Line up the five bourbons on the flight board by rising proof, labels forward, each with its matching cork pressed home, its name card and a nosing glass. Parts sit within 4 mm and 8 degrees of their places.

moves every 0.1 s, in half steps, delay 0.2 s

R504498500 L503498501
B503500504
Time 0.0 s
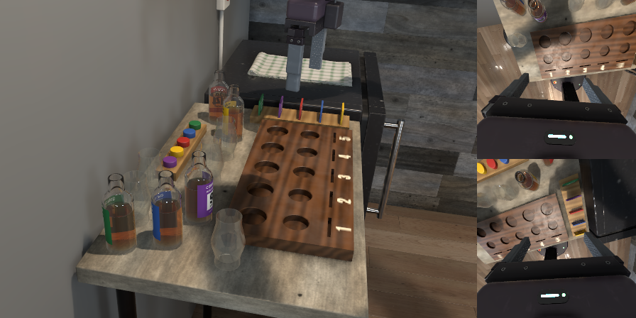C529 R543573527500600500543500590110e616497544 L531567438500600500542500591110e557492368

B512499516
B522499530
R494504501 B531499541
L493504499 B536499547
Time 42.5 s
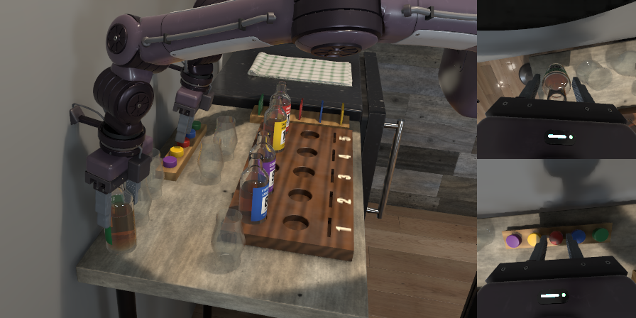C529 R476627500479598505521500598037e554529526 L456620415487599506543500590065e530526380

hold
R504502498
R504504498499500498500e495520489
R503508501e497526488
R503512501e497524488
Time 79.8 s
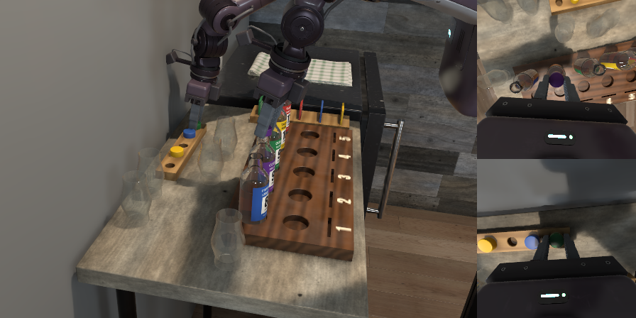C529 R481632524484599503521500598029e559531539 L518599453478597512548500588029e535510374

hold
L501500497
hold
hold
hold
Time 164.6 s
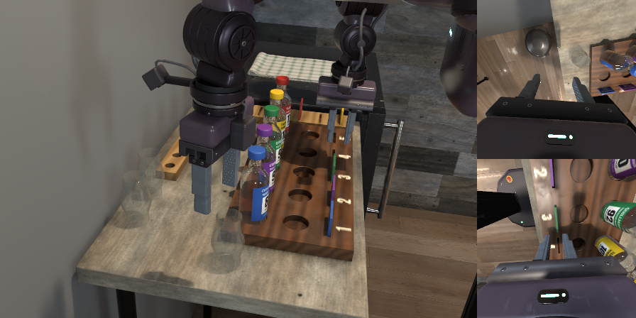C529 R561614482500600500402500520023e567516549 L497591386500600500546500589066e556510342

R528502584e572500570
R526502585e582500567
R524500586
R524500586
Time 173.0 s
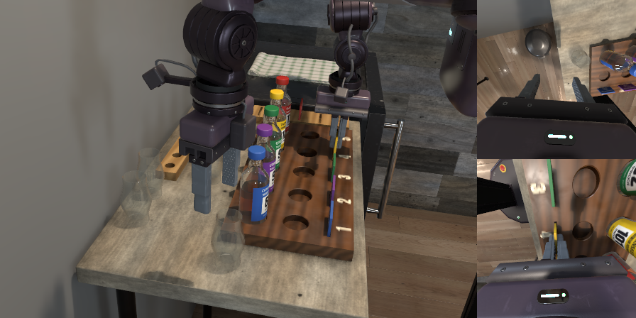C529 R562626491500600501402500521004e571525556 L497591386500600500546500589066e556511342

hold
hold
hold
R501500502
R501496502
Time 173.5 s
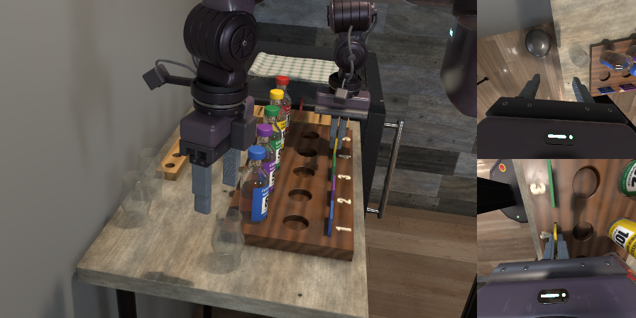C529 R562626490500600501402500521004e570526556 L497591386500600500546500589066e556511342

R500494500
hold
R504496498
R502498499
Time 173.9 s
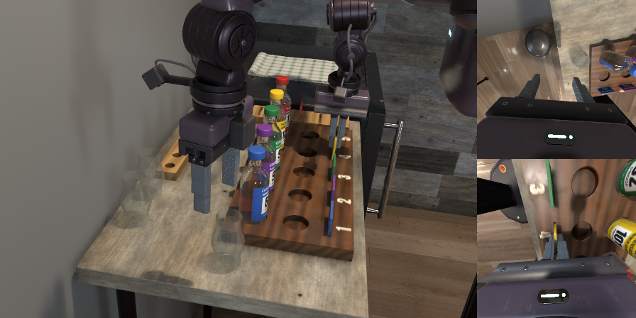C529 R562625490500600500402500521004e571525556 L497591386500600500546500589066e556511342

R502500499
R503502501
R503504501
R503504501
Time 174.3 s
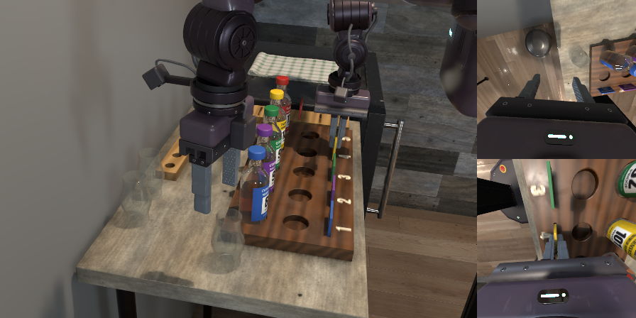C529 R562625490500600500402500521004e570525556 L497591386500600500546500589066e556511342

R503504501
R503504501
hold
hold
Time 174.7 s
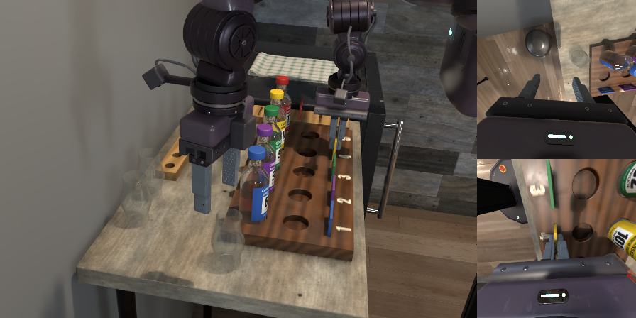C529 R562626490500600501402500521004e570526556 L497591386500600500546500589066e556511342

hold
R503502501
R503506501
R503510501
R503510501
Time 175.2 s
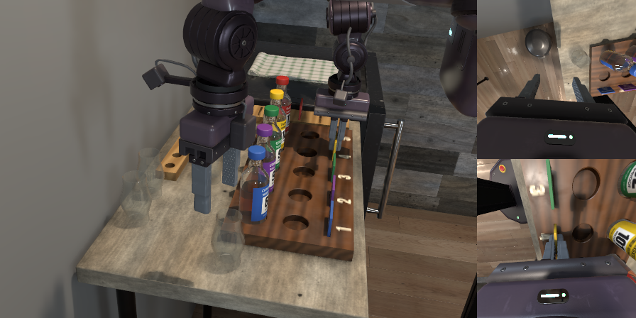C529 R562627490500600501402500521004e570527556 L497591386500600500546500589066e556511342

R501508502
R502506504
hold
R504502503
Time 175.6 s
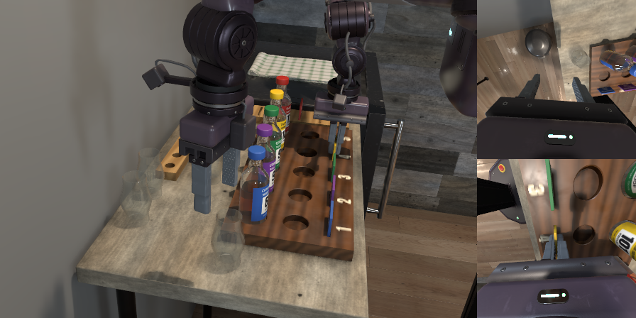C529 R562629490500600500402500521004e570528556 L497591386500600500546500589066e556511342

hold
hold
R504502503499500498520
hold
hold
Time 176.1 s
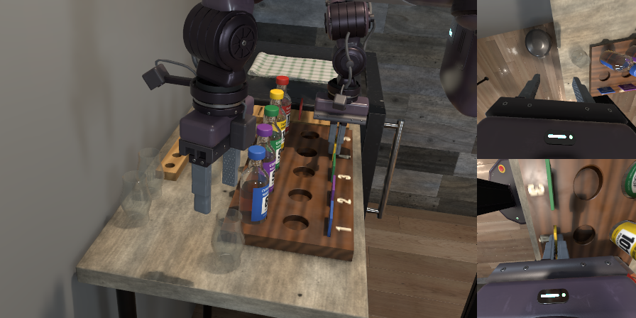C529 R562629490500600500402500521004e570528556 L497591386500600500546500589066e556511342

hold
hold
hold
hold
hold
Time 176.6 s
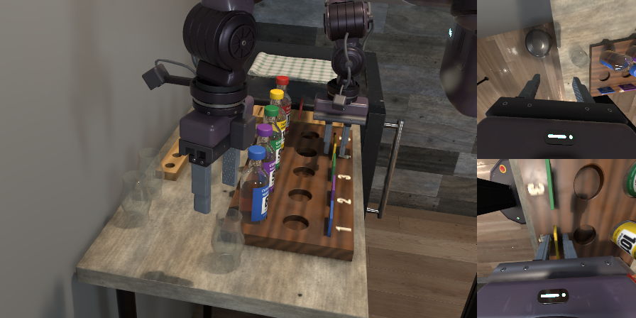C529 R562629490500600500402500521024e570528556 L497591386500600500546500589066e556511342

R503494501
R503484501
R503470501e503478496
R503460501
R504454505
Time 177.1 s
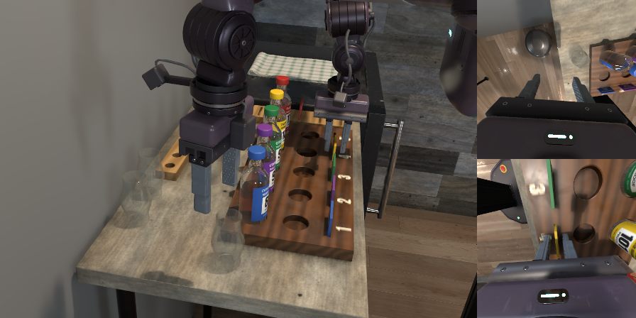C529 R562626490500600500402500521024e571525556 L497591386500600500546500589066e556511342

R504454513
R507464528
R508476545
R509488560
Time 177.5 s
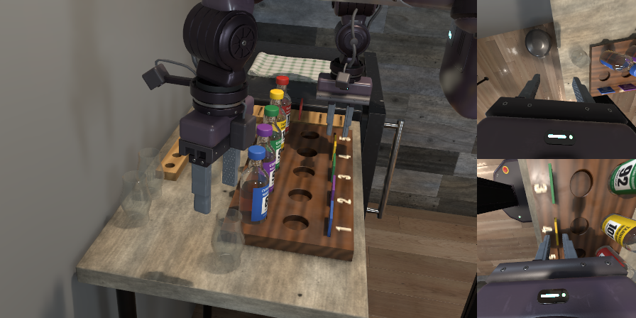C529 R562617493500600500402500521024e576520560 L497591386500600500546500589066e556511342

R514496573e570498548
R516498583
R518498587
R516498588
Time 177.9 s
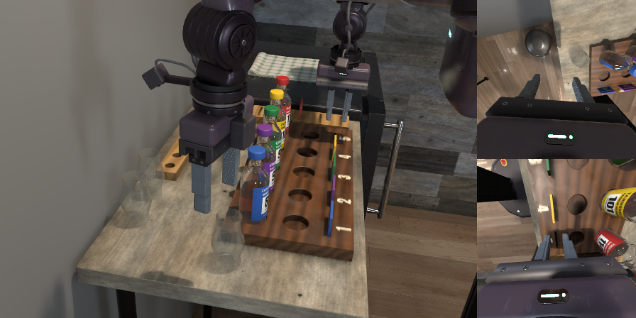C529 R564615509500600499402500521024e592520572 L497591386500600500546500589066e556511342

R512496588
R502496586503500501500
R491498582
R474500575
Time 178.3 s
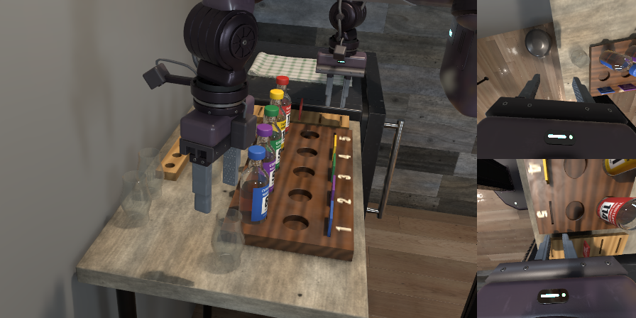C529 R566614528500600500402500521024e614525580 L498591386500600500546500589066e556511342

R461500566e502494499
R449502551
R444506541
R456518528
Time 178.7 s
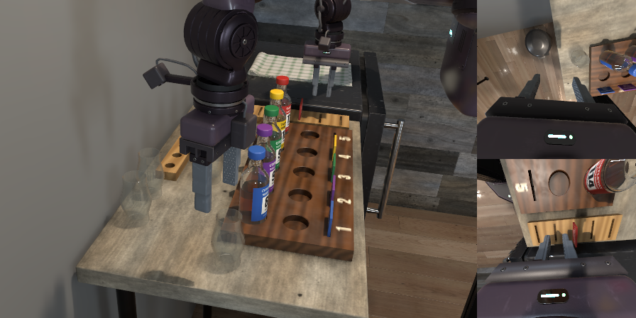C529 R558615543500600500402500521024e617525580 L497591386500600500546500589066e556510342

R471528518
R487534511
R497538504
R502540499
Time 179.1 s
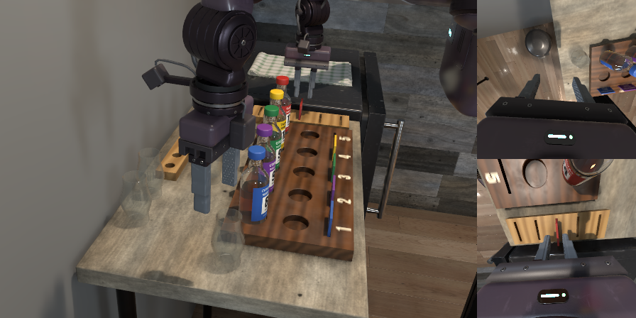C529 R550621547500600500402500521024e611525579 L497591386500600500546500589066e556511342

R502536499
R503526501
R503516501
R503508501
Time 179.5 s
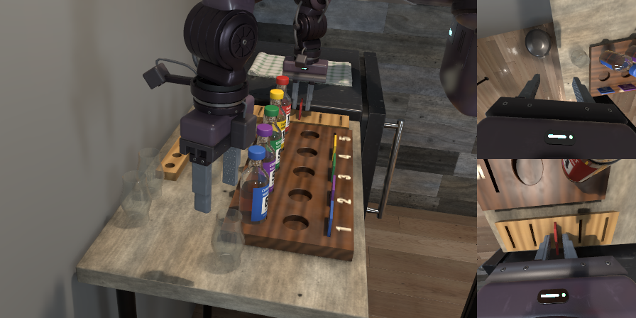C529 R550629548500600500402500521024e609528579 L497591386500600500546500589066e556511342

hold
hold
R502498499
hold
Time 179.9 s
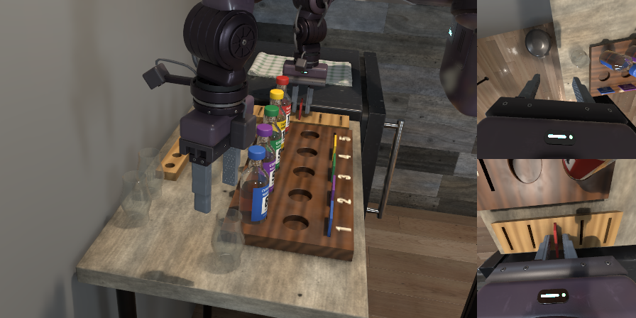C529 R550630548500600500402500521024e609528579 L498591386500600500546500589066e556511342

hold
hold
hold
R501498497
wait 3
R504498500500500500476
hold
hold
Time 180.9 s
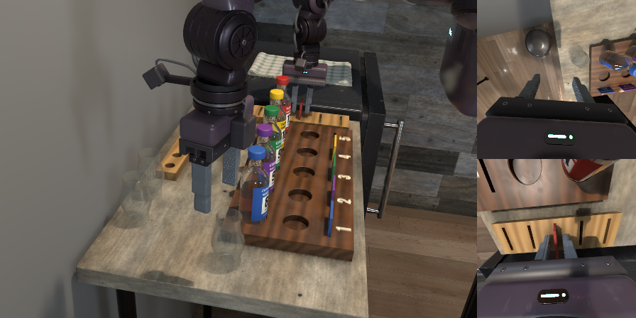C529 R550630547500600500402500521024e609528579 L497591386500600500546500589066e556511342

hold
R500500500
hold
hold
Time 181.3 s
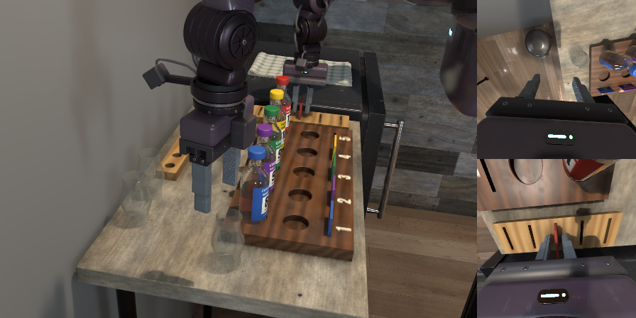C529 R550630547500600500402500521007e609528579 L498591386500600500546500589066e556511342

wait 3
R504494498
R504486498
R503472501
R503460501e504484498
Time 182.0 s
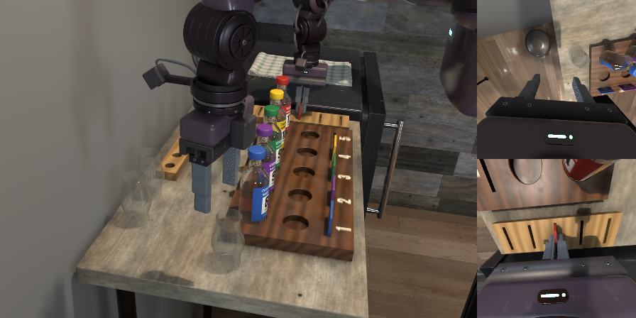C529 R550629547500600500402500521004e609528579 L497591386500600500546500589066e556511342

R502452499
R501446497
R505448496
R511452495
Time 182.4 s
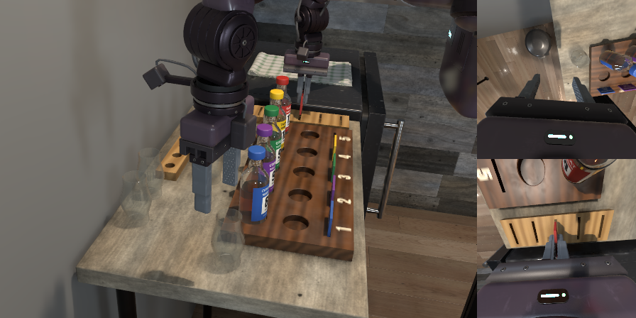C529 R550618547500600500402500521004e612525579 L498591386500600500546500589066e556511342

R519464489
R530478483
R542490477
R553498467
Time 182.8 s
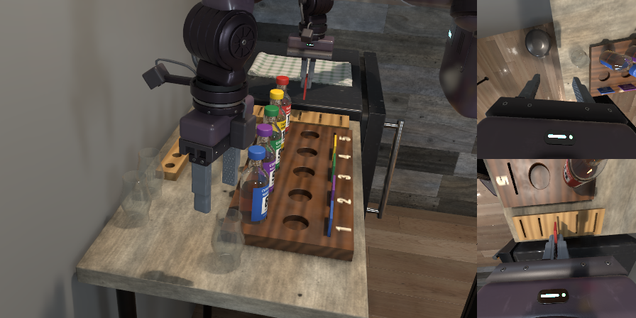C529 R553611545500600500402500521004e616524580 L497591386500600500546500589066e556511342

R553504454
R545508442
R531514431e462484496
R516518423
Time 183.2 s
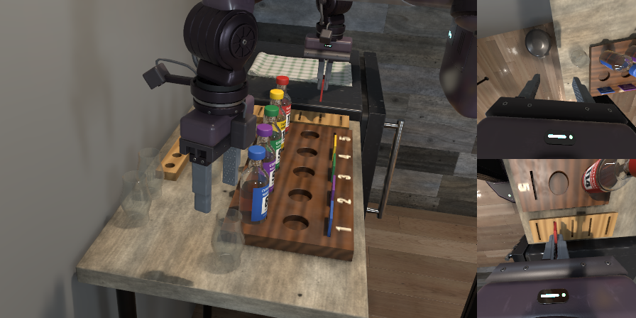C529 R565611536500600501402500521004e619526581 L498591386500600500546500589066e556511342

R505520424
R501520428
R501520442
R501524457
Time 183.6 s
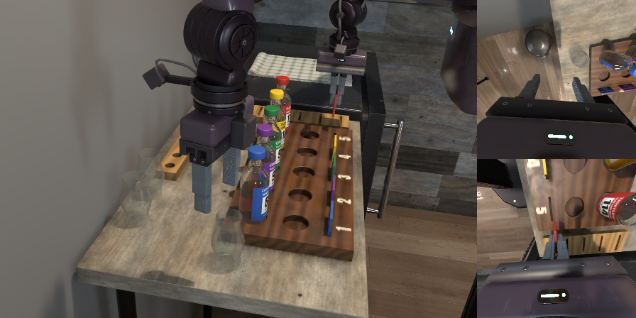C529 R566615521500600501402500521004e603523577 L497591386500600500546500589066e556510342

R502528477e464502486
R503528492
R502522499
R503516501
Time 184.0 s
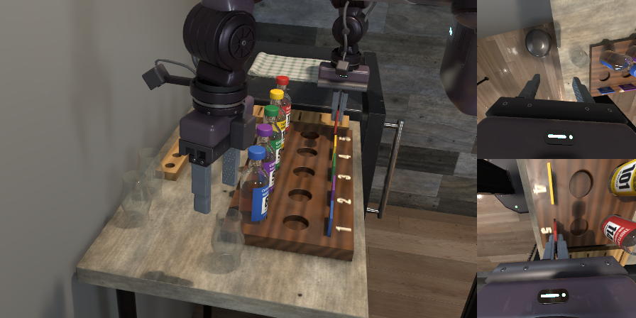C529 R566621513500600501402500521004e595523574 L497591386500600500546500589066e556511342

hold
hold
hold
R504500500
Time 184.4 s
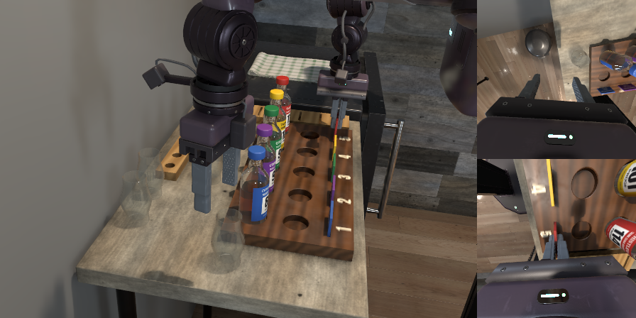C529 R566624513500600500402500521004e594525574 L497591386500600500546500589066e556510342

hold
R504502503
R504504503
R503506501
R504506498
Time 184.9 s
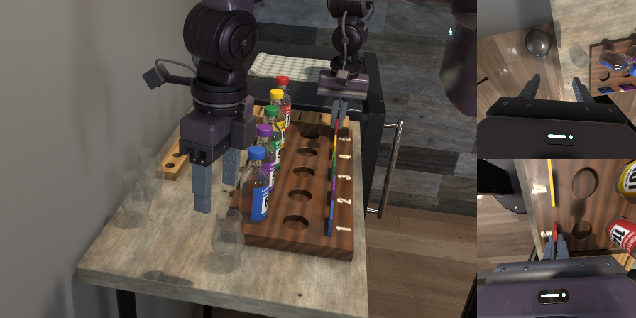C529 R567624513500600500402500521004e595525574 L497591386500600500546500589066e556510342

R504506498
R503504501
hold
hold
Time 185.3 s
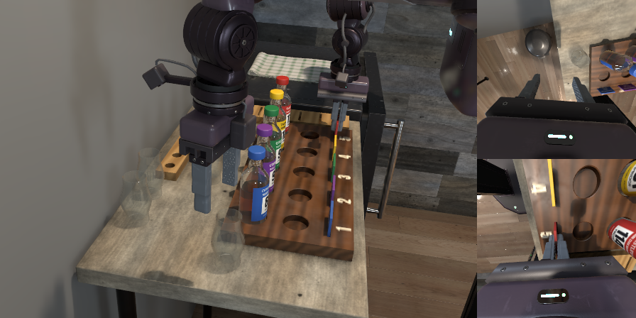C529 R567626513500600500402500521004e594526574 L497591386500600500546500589066e556510342

hold
R502504499
R502508499
R503510501
R501508502
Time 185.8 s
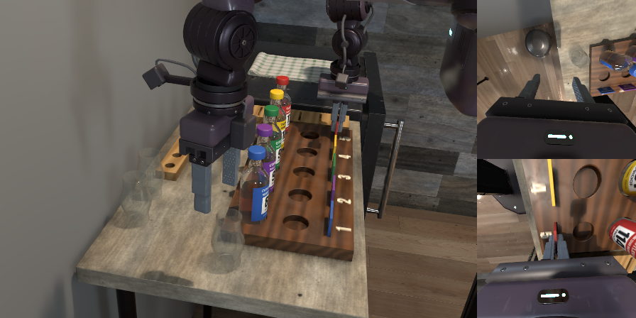C529 R567627513500600500402500521004e594526574 L497591386500600500546500589066e556510342

R501506502
R503506501
hold
hold
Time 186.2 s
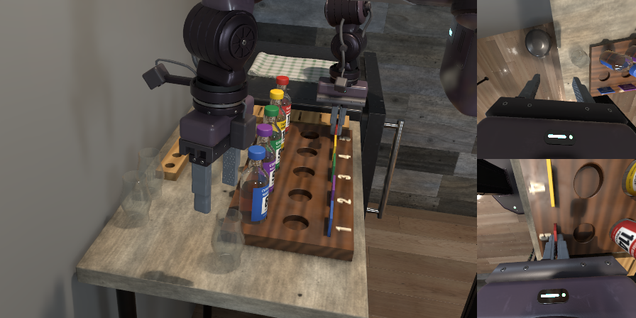C529 R567629513500600500402500521004e594527574 L497591386500600500546500589066e556510342

hold
R502502499500500500520
hold
hold
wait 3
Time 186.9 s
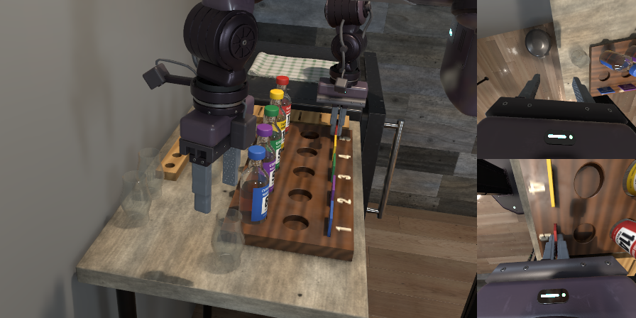C529 R567629513500600500402500521005e593527574 L498591386500600500546500589066e556510342

R503498501
hold
hold
hold
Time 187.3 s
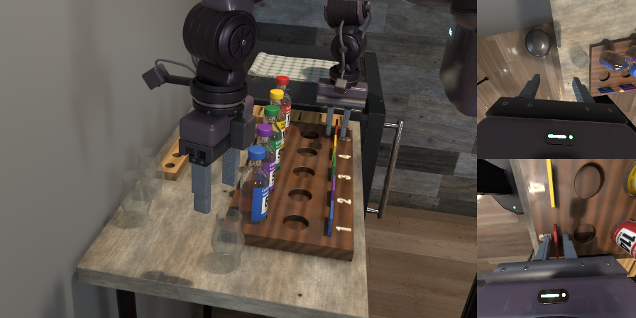C529 R567629513500600500402500521024e593527574 L497591386500600500546500589066e556510342

R503494501500500500540 L503498501500500500506
R501484502500500500540
R501470502500500500540
R503458501500500500540
R503448501500500500540
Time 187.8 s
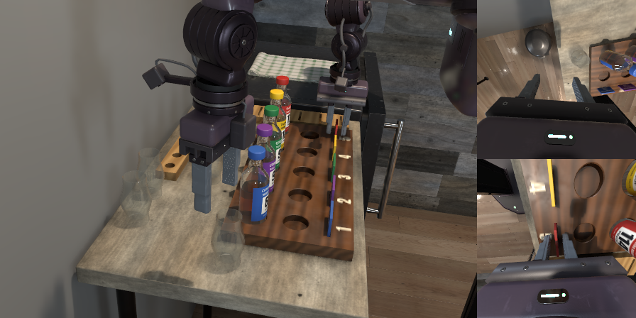C529 R567626513500600500402500521024e595526574 L497591386500600500546500589072e556510342

R500438500498502501540e516470501
R497428499498506501500
R494422501497510499500e522460500
R488422499496512500500e523454498
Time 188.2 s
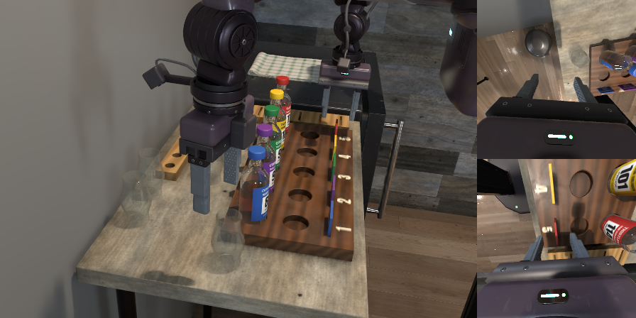C529 R566612513499600500403499523072e599520575 L498591386500600500546500589072e556510342

R482424495496512500500e516452492
R467436492496514500500e500452487
R450450489495514503500e485464483
R433464486495514503500e467474478
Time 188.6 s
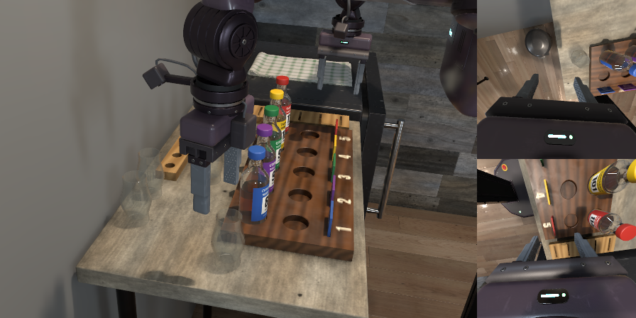C529 R563597513499600497405500531072e603509574 L498591386500600500546500589072e556511342

R421478480495514503500
R418490478495514503500 L502502504501500502500
R418496478495514503500 L504504507
R416498479495514503500 L507508514502500504500
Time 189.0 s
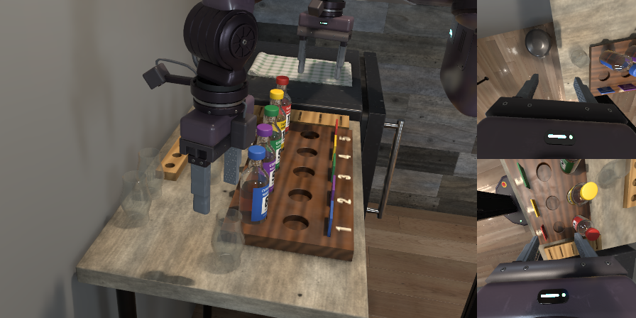C529 R547590509497600493409500541072e594505568 L497591386500600500546500589072e556511342

R416496479495514504500e445492460 L510510524503502505500
R416496479495514504500e446492457 L510516533504502507500
R416498479495514504500e448500457 L511522541506502508500
R418502478495514504500 L512528548507502510500
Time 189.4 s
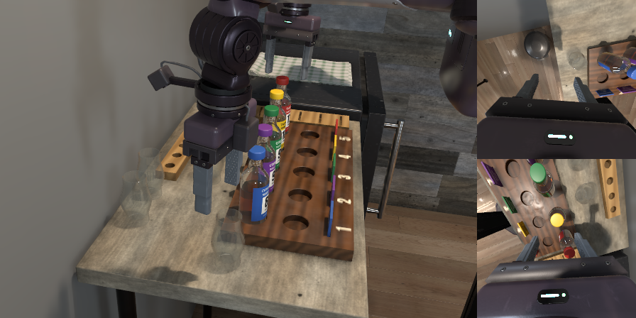C529 R525590503494599489414501552072e582503560 L498594391496600502547500588072e556512341

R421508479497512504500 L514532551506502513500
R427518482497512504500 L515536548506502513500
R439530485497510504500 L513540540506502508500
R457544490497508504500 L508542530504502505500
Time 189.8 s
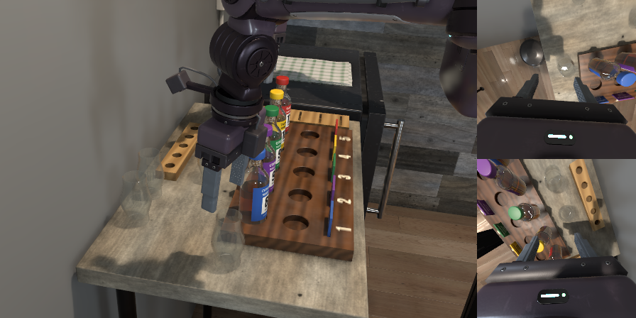C529 R509591498492599488419501559072e572506550 L500601400488599506548500588072e555515341

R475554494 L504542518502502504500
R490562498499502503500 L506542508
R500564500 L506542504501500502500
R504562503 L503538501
